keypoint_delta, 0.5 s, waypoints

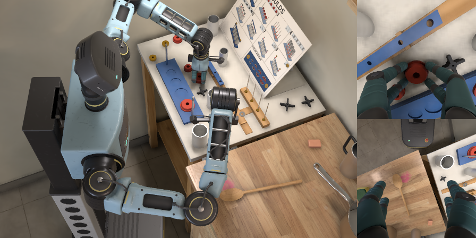R 129 1299 737, 0 100 0, -2 0 100, 112, tips 19 -66 131, 19 66 131, -19 66 131, -19 -66 131. L 92 1531 1159, 0 100 0, -14 0 -99, 32, tips 19 24 131, 19 -24 131, -19 -25 131, -19 24 131. Base. Camera 1550, 0 85 53, 100 0 0

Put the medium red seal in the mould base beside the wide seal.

R500500500500500500500500500 L499498500504499522497499476t500489498i500514497m500513497r500487497 B500500500
